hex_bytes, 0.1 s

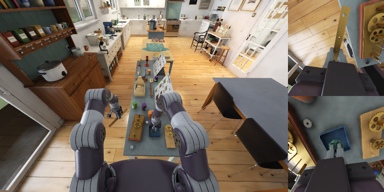R 93 806 406, 0 100 0, 99 0 -16, 11. L -230 745 492, 0 100 0, 83 0 -55, 18. Base. Camera 868, 0 70 72, 100 0 0

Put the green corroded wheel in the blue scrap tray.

80080080D800800800EFA800800800800800800ED1800800800
